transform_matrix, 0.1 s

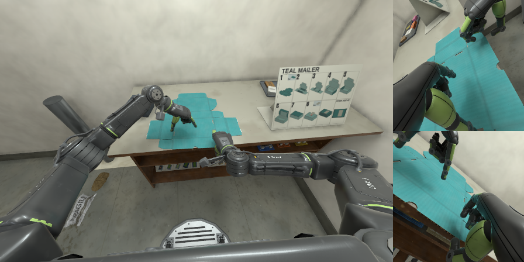R 460 -117 835, 40 4 -92, 91 7 40, 26, tips 16 19 106, 16 75 108, 6 44 74, -10 40 66, -22 39 60. L 548 25 870, 0 0 -100, -16 99 0, 72, tips 15 12 123, 15 -106 124, 6 -43 74, -10 -40 66, -21 -39 60. Base. Head -4 49. Camera 100 -6 1352, 66 -4 -75, -7 -100 0
right matrix: -0.078 0.914 0.399 0.460 0.997 0.069 0.037 -0.117 0.006 0.401 -0.916 0.835; gripper: 0.026; thumb: 0.016 0.019 0.106; index: 0.016 0.075 0.108; middle: 0.006 0.044 0.074; ring: -0.010 0.040 0.066; little: -0.022 0.039 0.060
left matrix: -0.987 -0.159 0.001 0.548 -0.159 0.987 0.001 0.025 -0.001 0.001 -1.000 0.870; gripper: 0.072; thumb: 0.015 0.012 0.123; index: 0.015 -0.106 0.124; middle: 0.006 -0.043 0.074; ring: -0.010 -0.040 0.066; little: -0.021 -0.039 0.060
base: 0.000 0.000 0.000
head: -0.069 0.850

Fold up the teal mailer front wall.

right matrix: -0.078 0.914 0.397 0.445 0.997 0.069 0.036 -0.118 0.005 0.399 -0.917 0.835; thumb: 0.016 0.019 0.107; middle: 0.006 0.043 0.074; little: -0.021 0.039 0.059
left matrix: -0.987 -0.159 0.001 0.548 -0.159 0.987 0.002 0.025 -0.001 0.001 -1.000 0.869; thumb: 0.015 0.013 0.123; little: -0.022 -0.039 0.060
base: 0.014 0.000 0.000
